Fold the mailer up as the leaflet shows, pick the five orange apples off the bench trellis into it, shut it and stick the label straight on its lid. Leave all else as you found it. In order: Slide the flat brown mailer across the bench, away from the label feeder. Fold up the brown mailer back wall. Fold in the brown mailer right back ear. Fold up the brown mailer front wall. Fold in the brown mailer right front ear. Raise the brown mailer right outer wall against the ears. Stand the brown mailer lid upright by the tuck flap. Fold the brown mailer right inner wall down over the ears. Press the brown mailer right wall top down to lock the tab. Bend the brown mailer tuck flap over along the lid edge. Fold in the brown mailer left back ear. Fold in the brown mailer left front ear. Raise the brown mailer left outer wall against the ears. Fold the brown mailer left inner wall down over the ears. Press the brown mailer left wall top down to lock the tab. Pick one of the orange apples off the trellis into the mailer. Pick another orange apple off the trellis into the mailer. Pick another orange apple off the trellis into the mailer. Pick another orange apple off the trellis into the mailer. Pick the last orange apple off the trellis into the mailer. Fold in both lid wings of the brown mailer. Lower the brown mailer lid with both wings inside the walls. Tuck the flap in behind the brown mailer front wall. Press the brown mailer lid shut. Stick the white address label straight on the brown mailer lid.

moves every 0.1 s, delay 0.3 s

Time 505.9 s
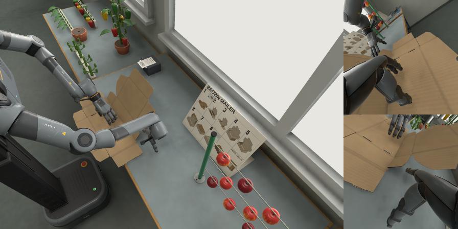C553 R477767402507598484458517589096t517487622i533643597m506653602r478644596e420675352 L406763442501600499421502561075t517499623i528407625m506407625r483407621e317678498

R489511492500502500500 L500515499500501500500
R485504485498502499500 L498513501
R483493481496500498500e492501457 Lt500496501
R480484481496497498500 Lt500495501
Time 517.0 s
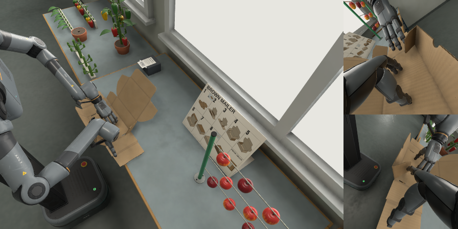C553 R425757390511597478456524586096t517487622i534646592m506653601r478644597e385685311 L407767441502600499423502564076t516500624i528408625m506408625r483407621e320678497

R519469491i499495505e508491495
R515477489i500499501
R505492482501504501500i500502498 Lm500497500
R497506474503509501500
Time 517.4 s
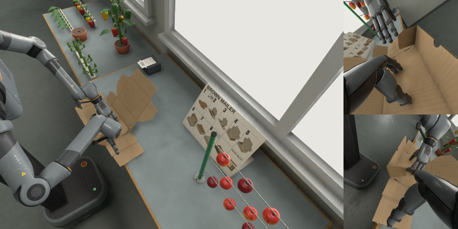C553 R431745388511597479456524587096t517487622i533641598m506653601r478644597e389681308 L407767441501600499423502564077t517499624i528408625m506406625r483407621e320678497

R490515463505514502500
R487519454506517502500 Lm500498501
R486520451506518502500 Lt503494500m500499501
R485521452506518502500e450490484
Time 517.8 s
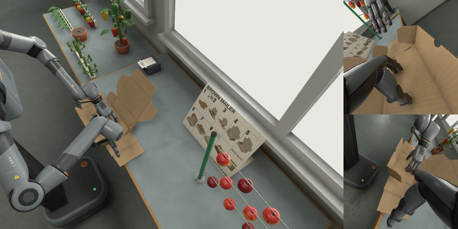C553 R432743379508598481464520591096t517487622i533642597m506653601r478644597e380678300 L407767441501600499423501564077t517500624i528408625m506405624r483407621e320678497

R484526456507518501500
R483530461508517500500 Lm500500501
R482533465508517500500
R481533468508516500500 Lt502493501
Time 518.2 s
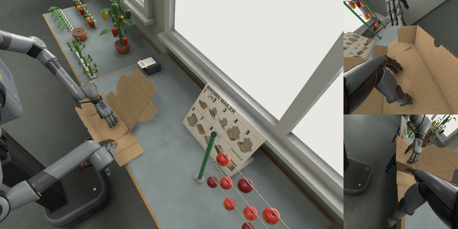C553 R425751358501600490490510599096t517487622i533642597m506653601r478644597e358673293 L407767441502600499423502564077t517500623i528408625m506405624r483407621e320678497

R484528474508514499500 Lm500501501
R489522481506511499500
R494513490
Lm500502501
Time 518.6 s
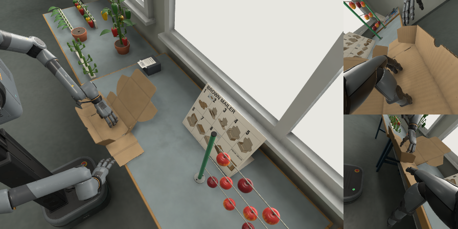C553 R417765343501600503515497599096t517487622i533642597m506653601r478644597e343673294 L407767441502600499423502564077t517500623i528408625m506405625r483407621e320678497

Lt502492502
hold
R500501501500501500500
R499507503501503500500 Lt502491501m500502500
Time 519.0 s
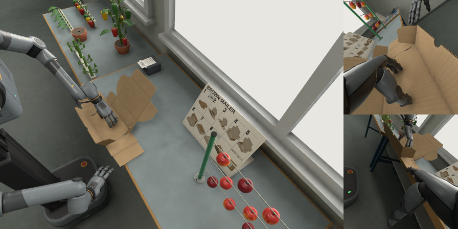C553 R414769339502600507522493597096t517487622i533642597m506653601r478644597e341673295 L407767441502600499423502564077t517500623i528408625m506406625r483407621e320678496

R497515505502505500500
R495522507503509499500 L497510501m500503500
R493527509503511499500 Lt502491500
R494527511503511499500
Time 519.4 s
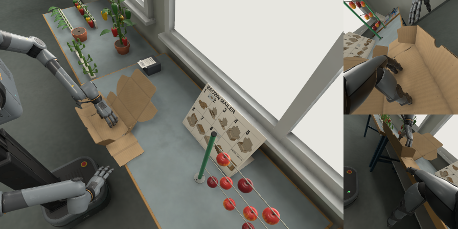C553 R414771340502600508525492596096t517487622i533642597m506653601r478644597e340675297 L407767441502600499423502564077t517500624i528408625m506406625r483407621e320678496

R498522513503509499500
R505513516501506499500
R513504520500503500500 Lt502490501m500504501
R516500521500502500500
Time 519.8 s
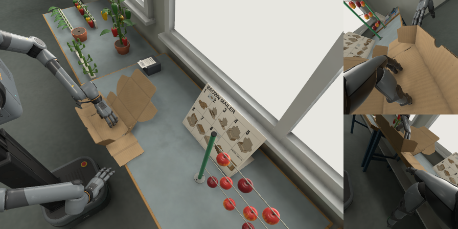C553 R411782344505599512540487591096t517487622i533642597m506653601r478644597e337681304 L407767441502600499423502564077t517500623i528408625m506406624r483407621e320678496

R516498520500502500500 Lm500505501
R513494513
R514488506 Lt502489501
R517482502 Lm500505500
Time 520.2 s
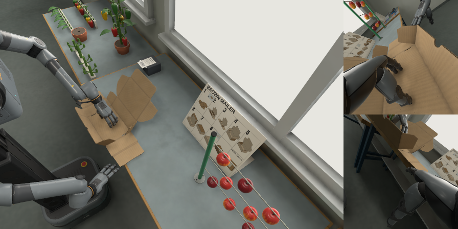C553 R416784352506599513544486588096t517487622i533642597m506653601r478644597e340685307 L407767441502600499423502564077t517500623i528408625m506406625r483407621e320678496

R520477503500501500500m500501500
R517472507500503500500m500499502r499507493e496499499 Lt502489501m500506500
R511469512501504499500r499513487
R499474515502503500500i500501498m500500501r499506493
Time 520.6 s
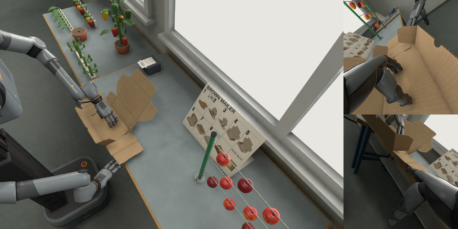C553 R421779355506599512544487589096t517487622i533642597m506652602r479636604e341684306 L407767441502600499423502564076t517500623i528408625m506407625r483407621e320678496

R495475519503503498500i500504496m500501499r500500499 Lt502489501m500503501
R493478522505503497500i501506493r500498502
R491482524506503497500i501507491m500503496r500498503
R490487526508504496500r500499502
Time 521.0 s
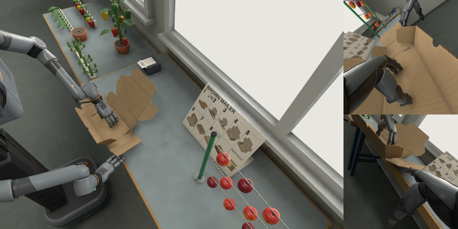C553 R423767360507599514547485587096t517487622i533640599m506653602r478647594e336683306 L407767441501600500423501564075t517499624i528408625m506409624r483407621e320678497

R488490527509506494500i501504493 Lm500502501
R487492527510508493500e475497517
R487493526510509493500e477495515
R489496522509509494500i501504493e486493504
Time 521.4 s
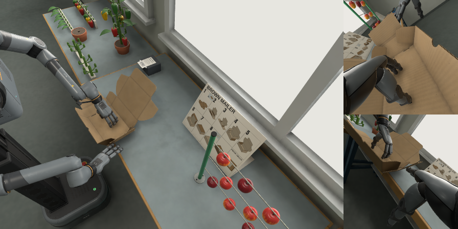C553 R419759371515596523551473582096t517487622i534645594m506653602r478645597e327681311 L407767441501600499423502564074t517499624i528408625m506409625r483407621e320678497

R492497516507507495500e496492493 Lm500501500
R496499509504504497500i501504493e501495492 Lt502491501
Ri501504493e501498495
Lt502492501
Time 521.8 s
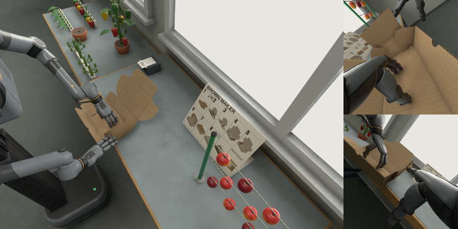C553 R414756381528590533558457569096t517487622i534646592m506654601r478644597e320679314 L407767441502600499423502564074t517498624i528408625m506408625r483407621e320678496

Ri501504493
Lm500500501
Re507498491
Re512496483
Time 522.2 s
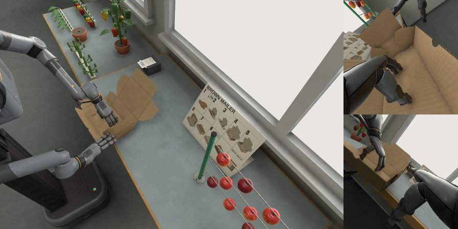C553 R413756382530589535559454567096t517487622i534648590m506654601r478644597e320678313 L407767441501600500423501564074t517498624i528408625m506408624r483407621e320678497

Ri500501497e513495483 Lt503493500
Ri500500499e509497489 Lm500499500
Ri500499501
Ri500499501
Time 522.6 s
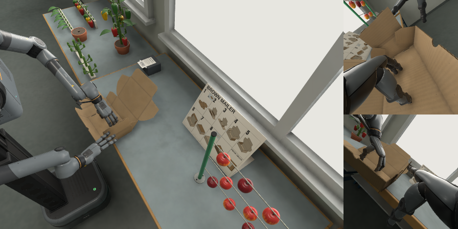C553 R413756382530589535559454567096t517487622i534649587m506654601r478644597e324677308 L407767441501600500423501564074t517498624i528408625m506408625r483407621e320678497

hold
Ri500502496 Lm500499501
Ri500502497m500498502r500496504
R500498502501501499500i496469527m500455524r503469522 Lt503494501
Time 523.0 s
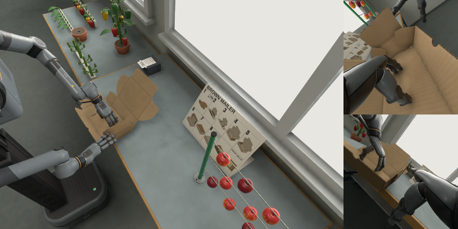C553 R413756382530589535559454567096t517487622i534646592m506654601r478644597e325677306 L407767441501600500423501564074t517498623i528408625m506408624r483407621e320678497

R499494505504503497500i493441536m500454523
R499495504i493439531 Lm500498501
R501499501501501499500i496459512r501486506
Ri499485502
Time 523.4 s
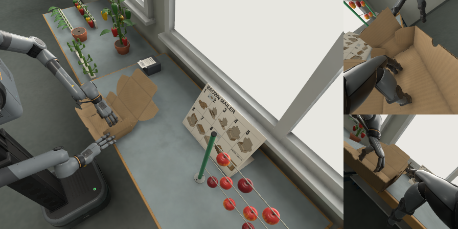C553 R413754384533587537559451564096t517487622i531620617m506620623r481621615e327676304 L407767441502600499423502564074t517498623i528408625m506408624r483407621e320678497

Ri501506499
Ri502522496m500499500 L501501500500500500500
Ri503526495r500499500 Lt502495501m500497501
Ri502522495 L501501500t500499501
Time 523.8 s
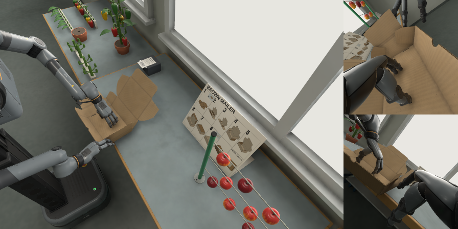C553 R413754384534586537559450563089t517487622i526579629m506608624r482608621e328675303 L407767441502600499423502564074t517498623i528408625m506408625r483407621e320678497

Ri502519494 Lt499502500m500499500
Ri501510497 Lt499503500m500500499
L499502501t499504499m500502499
Lt499504499
